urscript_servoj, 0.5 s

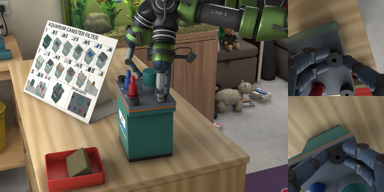R joints -12 24 77 -9 -68 -158, 670 -107 209, -11 7 -99, -98 15 12, 19, tips 0 -19 146, 12 18 147, -12 18 147. L joints -21 27 73 -34 -100 -85, 636 68 210, 2 -12 -99, 19 97 -12, 17, tips 0 17 144, 12 -17 146, -12 -16 146. Torso joints 845. Base. Camera 736 1124 672, -5 -91 -40, -100 6 -2
servoj([-0.2054, 0.4163, 1.3523, -0.1631, -1.1924, -2.7496]) # right
rq_move(216) # right
set_thumb([0.000, -0.019, 0.146]) # right
set_index([0.012, 0.018, 0.147]) # right
set_middle([-0.012, 0.018, 0.147]) # right
servoj([-0.3634, 0.4674, 1.2718, -0.5970, -1.7516, -1.4870]) # left
rq_move(221) # left
set_thumb([0.000, 0.017, 0.144]) # left
set_index([0.012, -0.017, 0.146]) # left
set_middle([-0.012, -0.016, 0.146]) # left
set_torso([0.845])
set_base([0.000, 0.000, 0.0000])

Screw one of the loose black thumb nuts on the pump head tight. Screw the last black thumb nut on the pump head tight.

servoj([-0.2703, 0.4793, 1.2570, -0.5670, -1.5696, -1.7350]) # right
rq_move(254) # right
set_thumb([0.000, 0.006, 0.132]) # right
set_index([0.012, -0.002, 0.138]) # right
set_middle([-0.012, -0.003, 0.137]) # right
servoj([-0.3165, 0.3677, 1.4228, -0.3387, -1.2965, -2.4319]) # left
rq_move(255) # left
set_thumb([0.000, -0.017, 0.121]) # left
set_index([0.012, 0.012, 0.130]) # left
set_middle([-0.012, 0.013, 0.131]) # left
set_base([0.000, 0.000, -0.0003])
